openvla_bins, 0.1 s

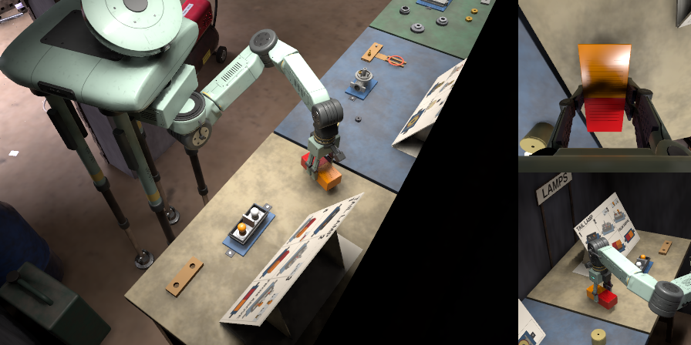R 198 -15 1407, 4 60 80, -83 47 -31, 57. Base. Camera 1180, -4 -60 -80

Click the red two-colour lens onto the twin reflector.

124 126 119 128 132 133 96 128 128 128
